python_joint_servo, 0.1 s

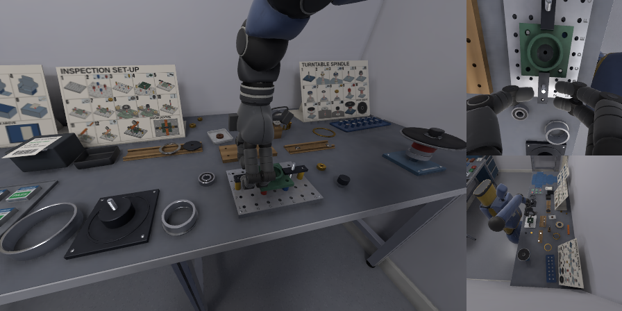R joints 145 33 -101 137 -64 44 12, 434 -58 61, 0 4 -100, -99 -16 0, 33, tips 0 -29 158, 15 27 160, -15 27 160. Torso joints 282. Base. Head -3 34. Camera 142 -8 316, 83 -4 -56, -5 -100 0
arm.servo_j([2.530, 0.571, -1.766, 2.389, -1.117, 0.771, 0.207])
arm.gripper.move(0.033)
arm.move_thumb(0.000, -0.029, 0.158)
arm.move_index(0.015, 0.027, 0.160)
arm.move_middle(-0.015, 0.027, 0.160)
torso.move(0.282)
base.move(0.000, 0.000, 0.000)
head.move(-0.053, 0.594)

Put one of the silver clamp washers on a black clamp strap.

arm.servo_j([2.558, 0.578, -1.753, 2.360, -1.143, 0.821, 0.176])
arm.gripper.move(0.036)
arm.move_thumb(0.000, -0.030, 0.158)
arm.move_index(0.015, 0.029, 0.160)
arm.move_middle(-0.015, 0.029, 0.160)
